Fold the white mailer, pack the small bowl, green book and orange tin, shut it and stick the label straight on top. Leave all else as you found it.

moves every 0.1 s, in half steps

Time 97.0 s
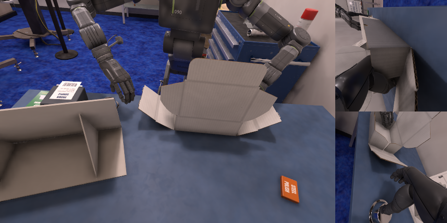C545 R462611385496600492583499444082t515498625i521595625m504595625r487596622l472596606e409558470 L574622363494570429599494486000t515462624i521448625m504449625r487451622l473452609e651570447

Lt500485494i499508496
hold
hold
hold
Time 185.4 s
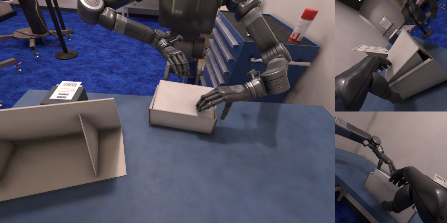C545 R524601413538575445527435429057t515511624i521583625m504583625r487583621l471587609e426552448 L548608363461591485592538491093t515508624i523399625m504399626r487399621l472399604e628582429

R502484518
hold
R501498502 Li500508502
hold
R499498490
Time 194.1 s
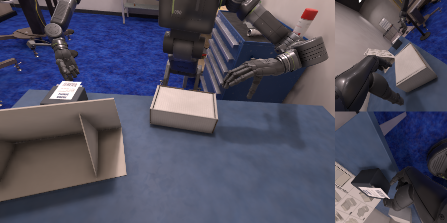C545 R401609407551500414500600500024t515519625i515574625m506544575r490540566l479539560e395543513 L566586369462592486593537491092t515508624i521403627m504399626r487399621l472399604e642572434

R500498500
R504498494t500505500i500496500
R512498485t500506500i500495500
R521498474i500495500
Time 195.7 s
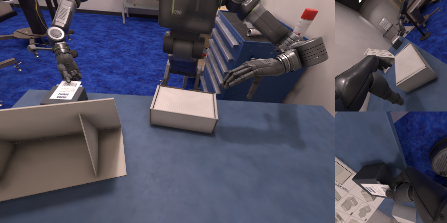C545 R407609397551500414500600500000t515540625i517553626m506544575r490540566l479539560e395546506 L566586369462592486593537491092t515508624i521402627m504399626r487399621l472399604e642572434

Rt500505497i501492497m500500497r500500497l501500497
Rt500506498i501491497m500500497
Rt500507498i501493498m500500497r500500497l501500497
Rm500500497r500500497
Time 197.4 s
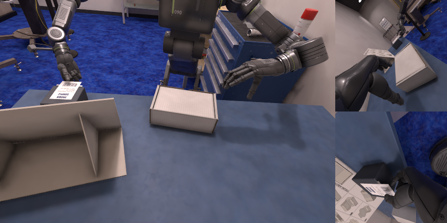C545 R408609397551500414500600500013t515529624i515571624m506544573r490540564l479539558e395546506 L566586369462591486593537491092t515508624i521402627m504399626r487399621l472399604e642572434

R497498499500484500500i501494502l500500501
R494498496500472500500r500501501e504518475
R492498496500466500500i500495500
R493498498501466502500e508526461
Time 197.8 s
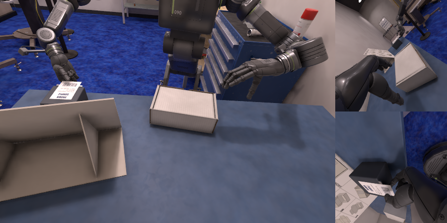C545 R407609397568500426500600500010t515529624i515564625m507544574r490540565l478539559e396549501 L566586369462592486593537491092t515508624i521402627m504399626r487399621l472399604e642572434

R494496496498466501500i500499500
R494498496500466500500e515530452
R494498496500466500500
R494498496500466500500
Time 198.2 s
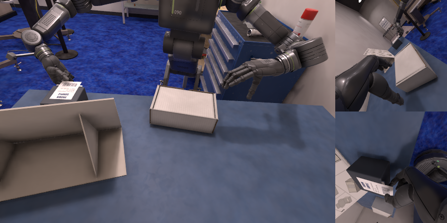C545 R406609397584500445500600500009t515530624i515564625m507544574r490541566l478539559e399555491 L566586369462592486593537491092t515508624i521402627m504399626r487399621l472399604e642572434

R496496495498466501500e529528426
R499496496500470500500
R501500502500482500500
hold
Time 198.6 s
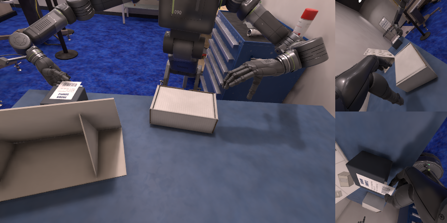C545 R406609396592500460500600500009t515530624i516564625m507544574r490541566l478539559e405559478 L566586368462592486593537491092t515508624i521402627m504399626r487399621l472399604e642572434

hold
R501496502
hold
hold
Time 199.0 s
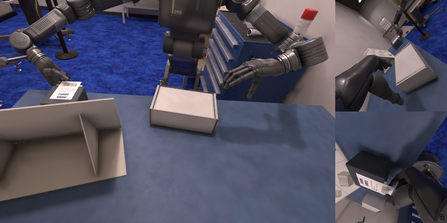C545 R406609396592500461500600500009t515530624i516564625m507544574r490541566l478539559e405559478 L566586369462592486593537491092t515508624i521402627m504399626r487399621l472399604e642572434

hold
R502496499
hold
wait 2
Rt500503500i500496500
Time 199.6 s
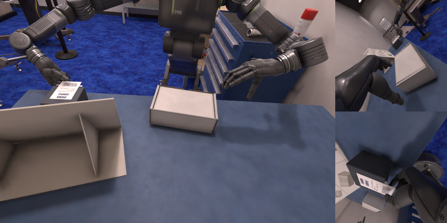C545 R406609396592500461500600500009t515530624i516564625m507544574r490541566l478539559e405559477 L566586369462592486593537491092t515508624i521402627m504399626r487399621l472399604e642572434

Rt500504500i500495500
R501498504t500504500i500495500
Rt500504500i501495500
Rt500503500i501495500
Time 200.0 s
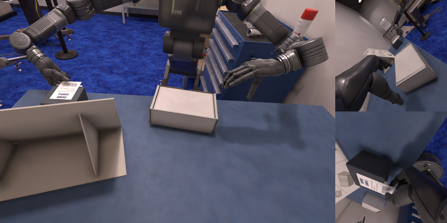C545 R406609396592500461500600500002t515534624i516558626m507544574r490541566l478539559e405559478 L566586368462592486593537491092t515508624i521402627m504399626r487399621l472399604e642572434

Rt500504500i501495500
Rt499504500i500495500
Rt499504500i500495499
Rt500504500
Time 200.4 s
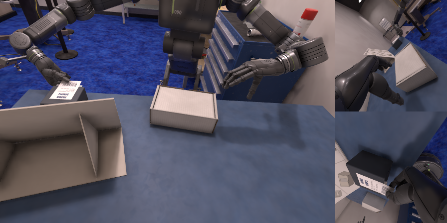C545 R406609396592500461500600500000t515538624i516553626m506544574r490541566l478539559e405559478 L566586368462592486593537491092t515508624i521402627m504399626r487399621l472399604e642572434

Rt501500500
Rt501504498i501494498m500500499r500500499l501500499
Rt500505498i501493498m500500497r500500497l501500497
Ri501494498
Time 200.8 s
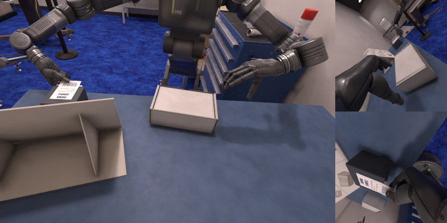C545 R406609396592500461500600500000t515539624i517551625m506544573r491541564l479539558e405559478 L566586368462592486593537491092t515508624i521402627m504399626r487399621l472399604e642572434

Rm500500497r500500497l500500497
Rm500500497r499500497l500501498
Rm500500497
Rm500500497r500501498l500501499
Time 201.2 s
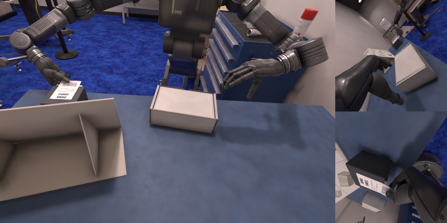C545 R406609396592500461500600500000t515539624i517551625m507544569r490540561l479540555e405559478 L566586368462592486593537491092t515508624i521402627m504399626r487399621l472399604e642572434

hold
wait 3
R499496503
hold
R499498504
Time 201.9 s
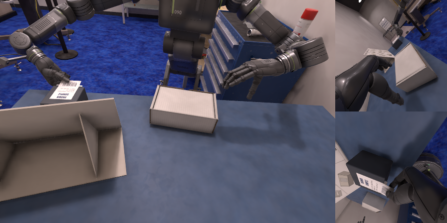C545 R406609396592500461500600500000t515539624i517551625m507544567r490541560l479540554e405559478 L566586368462592486593537491092t515508624i521402627m504399626r487399621l472399604e642572434

hold
hold
R498488513 L475500494505476507500t500499500i500495499r500502500l500498499
R499480522 L445506483509450514500t500494500i500500499m500506500r500507500l500502501
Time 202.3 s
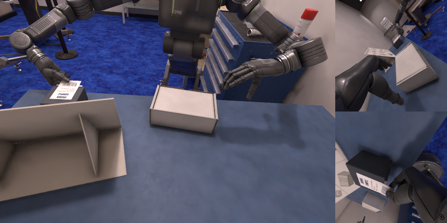C545 R406608397592500461500600500000t515539624i517551625m507544567r490541560l479540554e404558479 L564586367462591484592538497092t515507624i521401626m504399626r487399621l472398604e642572435

R498474530 L434508481510440516500t500488500i500507499m500511500r500513500l500507503e505510515
R501470527 L435506483510440516500t500489500i500510500m500511500r500513500l500508504
R505458526 L436506480508442518500t500490500i500510500m500511500r500513500
R511448526 L438506481508446518500t500489500i500511500m500512500r500512500l500507503
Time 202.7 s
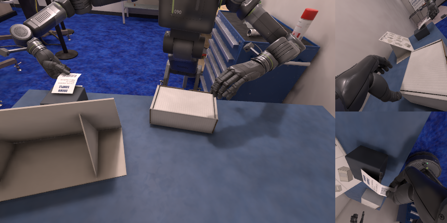C545 R406602403592500460500600500000t515539624i517551625m507544567r490541560l479540554e400554488 L550589363461588475580546538068t515494625i521410626m504412626r487415621l472406607e642574436

R541452515504502501500 L458500489505464513500t500489500i500510500m500512500r500512500l500510502
R582466503509504501500 Lt500490500i500510500m500512500r500512500l500512501
R608476494510504503500 L500498500t500491500i500511500m500513500r500512500l500511500
R615480490510504503500 Lt500491500i500513500m500513500r500512500l500510500
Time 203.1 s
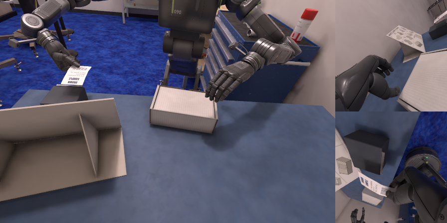C545 R417595404591502459499600504000t515539624i517551625m507544567r490541560l479540554e397549497 L545589361460587471570550551043t515483625i521422626m504426626r487429621l472418609e639577436

R614482488510504503500 Lt500490500i500514500m500513500r500512500l500511500
R614484488509504501500 Lt500489499i500514499m500506499r500505500l500511500
R614484488509504501500 Lt500488499i500508499m500506499r500504500l500512500
R612484488511504502500 Lt500498499i500503499m500502499l500510500
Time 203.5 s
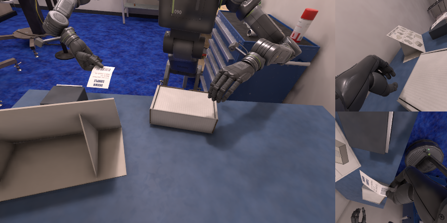C545 R444592401589507456498599512000t515539624i517551625m507544567r490541560l479540554e397548497 L545589361460587470570550551013t515468624i521441625m504440625r487441622l472434610e639577436

R612484488511504502500e505490466 Lt501488496i500507498m500506499
R614484488510504503500 Lt500499500i500502500m500502500
R612484488510506503500
R611484489510506503500 Lt499502502i500498501m500499501
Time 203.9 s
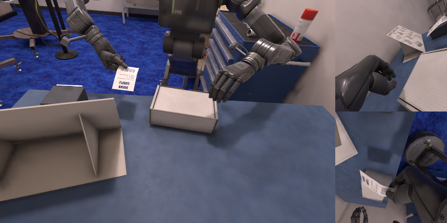C545 R468589397587513453496598519000t515539624i517551625m507544567r490541560l479540554e399547488 L545589361460587470570550551005t515464623i521444625m504444625r487442622l472440609e639577436

R612484488511504502500 Lt501494498i500503499m500502499
R612484488511504502500e529484424 Lt502479492i499512496m501506498
R611486489510506503500e536482422 Lt500501500i500499500m500499500
R611484489510506503500e542478420 Lt500500501i500499500m500499500
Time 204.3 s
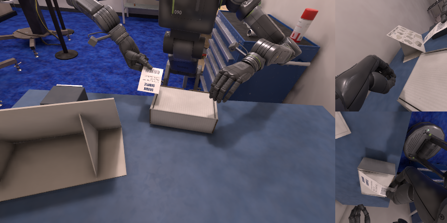C545 R489587395586517452495596526000t515539624i517551625m507544567r490541560l479540554e405544472 L545589361460587470570550551000t515456621i521447624m504447624r487442622l472441609e639577436

R599484491509504501500t501505498i501496499m500500499l500500499e546474425 Lt500507503i500497501m500496501
R585488494506502500500e547428433 Lm500498501
R572488494506502500500e558378435
R556500489513504502500e565398443
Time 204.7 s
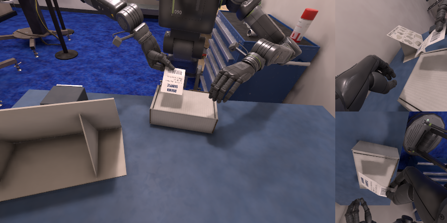C545 R509584393585521451495595531000t515539624i517551625m507544566r490541559l478540553e415529457 L545589361460587470570550551004t515463624i521444625m504443625r487442622l472441609e639578436

R543520483523504500500
R529536479531502498500
R510548480534500494500
R499534485526500495500
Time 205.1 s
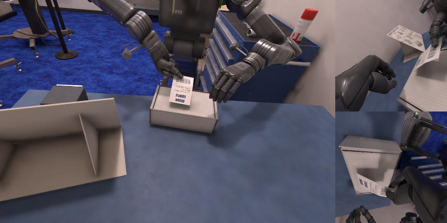C545 R517592388584530455497586551000t515539624i517551625m507544566r490541559l478540553e425530448 L545589361460587471570550551005t515463624i521444625m504443625r487442622l472441609e639577436

R496516495514500497500
hold
R499498504 L499496504500498500500
L499498503
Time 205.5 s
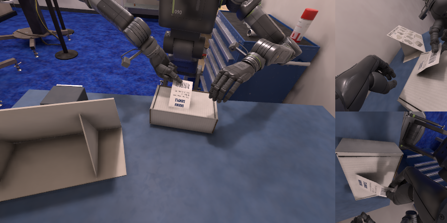C545 R517594387584532457498583556000t515539624i517551625m507544566r490541559l478540553e426533446 L545589361460587470570550552005t515463624i521444625m504443625r487442622l472441609e639577436

hold
hold
hold
hold
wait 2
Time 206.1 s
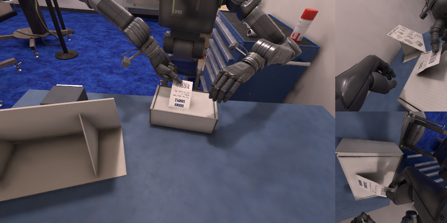C545 R517594387584532457498583556000t515539624i517551625m507544566r490541559l478540553e426533446 L545589361460587470570550552005t515463624i521444625m504443625r487442622l472441609e639577436

R499502504499500496500 L456506509
R500508506497502492500 L412518516
R499514504 L390530519
R499516503 L400536518
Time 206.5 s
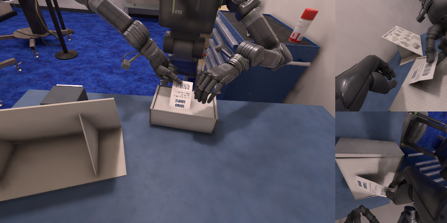C545 R517596387585529455501583555000t515539624i517551625m507544566r490541559l478540553e425536447 L531593363460587471570549552005t515463624i521444625m504443625r487442622l472441609e629585432

R499516503 L421540515
R501512502 L445540513
R501506502 L469536509
L485530505
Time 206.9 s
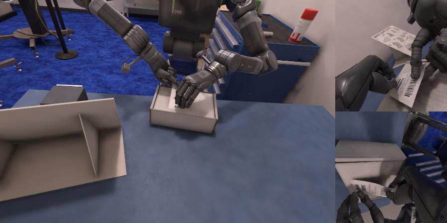C545 R517599387585529456501583555000t515539624i517551625m507544566r490541559l478540553e425537447 L518602365460587471570549552005t515463624i521444625m504443625r487442622l472441609e618592432

L496522501
L501518502
L501516502
hold
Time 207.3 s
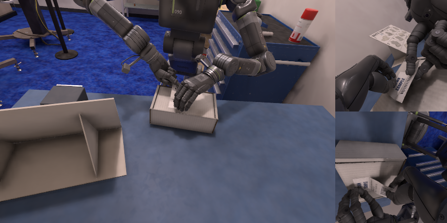C545 R517599387585529455501583555000t516539624i517551626m507544566r490541559l478540553e425538447 L518604365460587470569550552000t516459623i521444625m504443625r487442622l472441609e618593433

Lt498507502
Lt498509503
Rt500504499i500497499 Lt498510503
Rt500501500i500499500 L499508503t498511503
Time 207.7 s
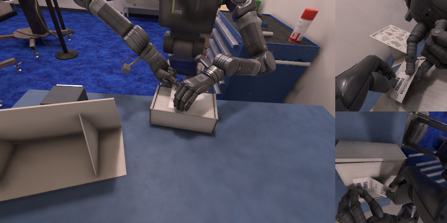C545 R517599387585529455501583555000t516539624i517551626m507544566r490541559l478540553e425538447 L518604365460586470569550552000t516457622i521444625m504443625r487442622l472441609e618593433

Rt500499500i500501500 Lt498513503
Rt500499500i500501500 Lt498514504
Rt500498500i500503500 Lt498514504
Rt500498499i500505500 Lt498515504
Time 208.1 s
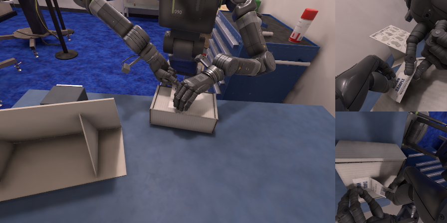C545 R517599388585529455501583555000t516536624i517550625m507544566r490541559l478540553e425538447 L517604365460586470569550552000t515459623i521444625m504443625r487442622l472441609e618593432

Rt500495499i499511500m500500501r500500501l500500501 Lt498516503
Rt499488500i497523500m500500504r500500502l500500503 Lt498517503
Rt499484501i497528496m500500506r500500503 Lt498518503
Rt500482501i498530494m500500502r499501503l500500503
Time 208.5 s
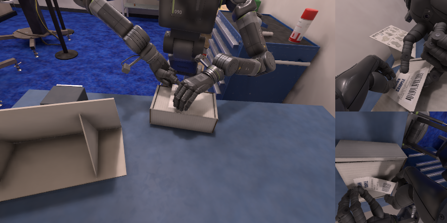C545 R517599387585528455501583555017t515525624i516570625m507544570r490541561l478540556e425538447 L517604365459586470569551552002t516461624i521444625m504443625r487442622l472441609e618593432

Rt500486500i499524495m500500504r500500502 Lt498517503
Rt500493500i498516497r500500502l500500502 Lt496517503
Rt500498500i498511500
Ri498508501r500500502 Lt495517503
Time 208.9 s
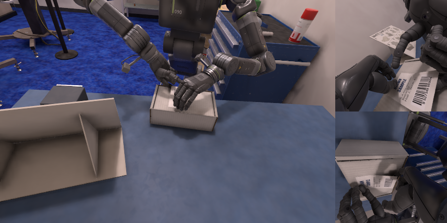C545 R517598387585528455501584555037t515513624i516586621m507544574r490541564l478540558e425537447 L517604365459586470569551552004t517462624i521444625m504443625r487442622l472441609e618593432

R499504509i498507501r500499501l501499501
R500506513i498505501r500499501 Lt494517503
R502506518i498504502r500499501
R498504524502500499500i500501502
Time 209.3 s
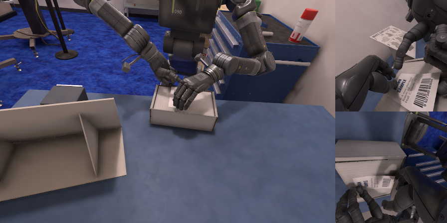C545 R517598388585528455501584555038t515513624i514588623m507544574r490541565l479539559e425537447 L517603366459586470569551552004t516463624i521444625m504443625r487442622l472441609e617593432

R492502532i500500501 Lt494517502
R482496538i500499500
R470486542 L504514499
R444468539i501498500e452472551 L503502503
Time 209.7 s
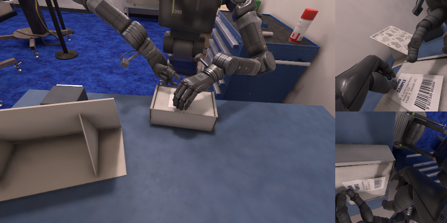C545 R515598395585528456501583555036t515513624i514585625m507544574r490540566l479539559e419535452 L517603366459586470569551552004t516463624i521444625m504443625r487442622l472441609e617593432

R418452537i501496500 L506490511t494518503
R405446537i501496500 L509488537t495516502
R404450542i500497500 L511494562
R405452544 L510506554t500505500
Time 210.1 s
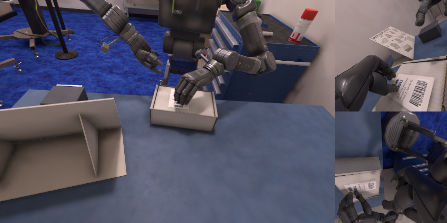C545 R495588404585528455501583556034t515513624i515581625m507544574r490540566l479539559e407531469 L518601372460587470569550552017t509475626i521444625m504443625r487442622l472441609e620594435

R408456540 L506516530t502500500
R441472525 L501522510t504499500
L501526504t506499501
R499498498 Lt508500501
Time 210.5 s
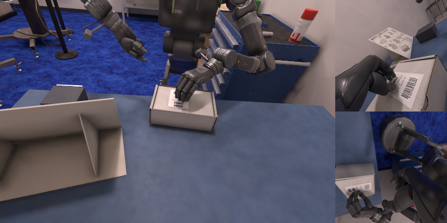C545 R483581410585528455501583555034t515513624i515580625m507544574r490540566l479539559e401531481 L519603376460586469569550551008t509466624i521444625m504443625r487442622l472441609e621596438

L500516500t507503502
L497502503t507505502
L498488511t507505502
L502484537t506506502
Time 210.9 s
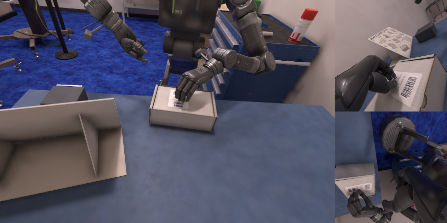C545 R483582410585528456501583556034t515513624i515580625m507544574r490540566l479539559e401531481 L519603377460587470570549552007t517466625i521444625m504443625r487442622l472441609e621596438

L510488558t501501500
L510502547t497497499
L507514525t496496498
L503518508
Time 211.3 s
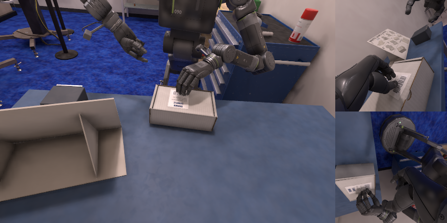C545 R483581410585528456501583556034t515513624i515580625m507544574r490540566l479539559e401531481 L520603386460587470569550552007t516465625i521444625m504443625r487442622l472441609e624598443

L501518502
R500500500
hold
L499502498t500504502
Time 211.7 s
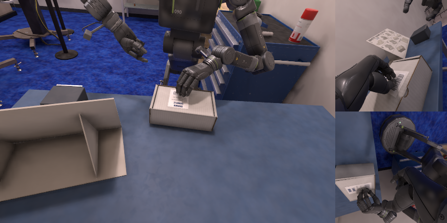C545 R483582410585528456501583556034t515513624i515580625m507544574r490540566l479539559e401531481 L521605386460587470569550552002t515460623i521444625m504443625r487442622l472441609e625598444

L499496498t499505502
L499488498t499506502
L500484500
L501486502t500502501
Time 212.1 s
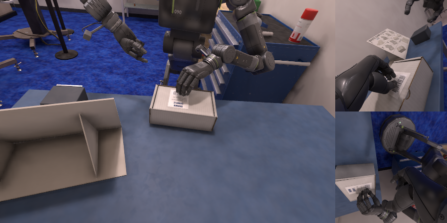C545 R483582410585528456501583556034t515513624i515580625m507544574r490540566l479539559e401531481 L520603386460587470570550552007t515465625i521444625m504443625r487442622l472441609e624598443

Lt500499500
hold
Lt500498499
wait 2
R502500499 L502498499
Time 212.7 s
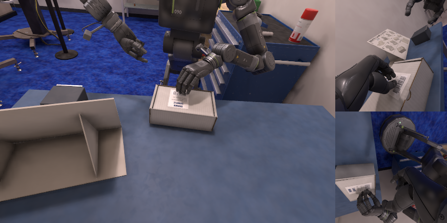C545 R483582410585528456501583556034t515513624i515580625m507544574r490540566l479539559e401531481 L520602386460587470570550552005t515463624i521444625m504443625r487442622l472441609e624598443

R504500499 L504500499
hold
hold
hold
L513462502t500506500i500494500m500494500r500494500l500494500
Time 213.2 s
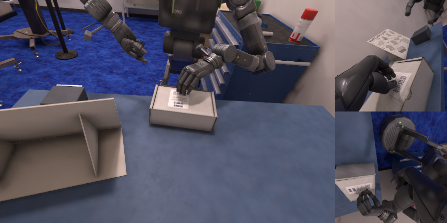C545 R483582409585528456501583556034t515513624i515580625m507544574r490540566l479539559e401531480 L521602385460587470570550552005t515463624i521444625m504443625r487442622l472441609e625597443

L529428503t500512500i500488500m500489500r500490500l500492500
L550424504t500516500i500484500m500485500r501488500l500486500
L568442506t500517500i500483500m500484500r501487500l500487500
L580454506t500513500i500488500m500487500r500488500l501487500
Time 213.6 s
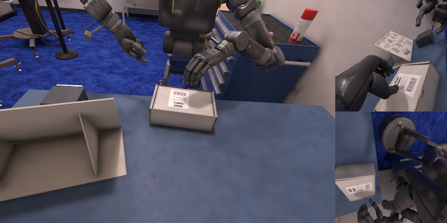C545 R483582409585528456501583556034t515513624i515580625m507544574r490540566l479539559e401531480 L530589386460587470570550552037t515479624i521426625m504427625r488429622l472426610e633589441

L585458506m500493500r500490500l500491499
L585460506
L584462505i500499500r500498500l500498500
L584462505
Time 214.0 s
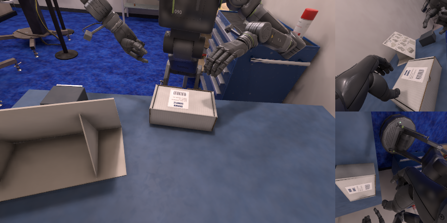C545 R483582409585528456501583556034t515513624i515580625m507544574r490540566l479539559e401531480 L546582387460587470570550552051t515487624i521420625m504420625r488419622l472418609e651572449

L579462506
L548476504
hold
hold
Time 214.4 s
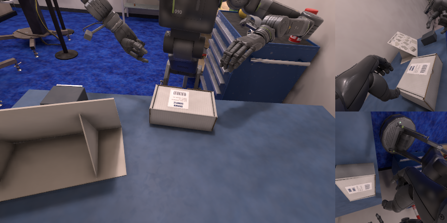C545 R483582410585528456501583556034t515513624i515580625m507544574r490540566l479539559e401531481 L559576388460587470570550552052t515487624i521420625m504420625r488419622l472417609e661554456

hold
L500498500
hold
hold
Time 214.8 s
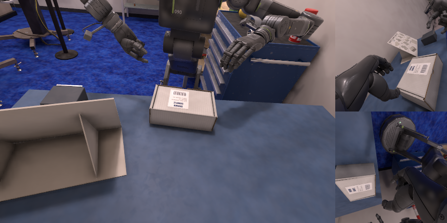C545 R483582409585528456501583556034t515513624i515580625m507544574r490540566l479539559e401531480 L559576388460587470570550552052t515487624i521420625m504420625r488419622l472417609e661554456

hold
hold
hold
hold
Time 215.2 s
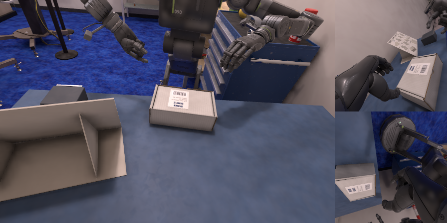C545 R483582409585528456501583556034t515513624i515580625m507544574r490540566l479539559e401531480 L559576388460587470570550552052t515487624i521420625m504420625r488419622l472417609e661554456

hold
hold
hold
hold
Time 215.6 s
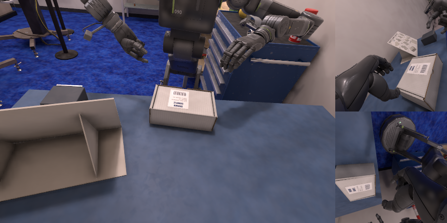C545 R483582409585528456501583556034t515513624i515580625m507544574r490540566l479539559e401531480 L559576388460587470570550552052t515487624i521420625m504420625r488419622l472417609e661554456

done
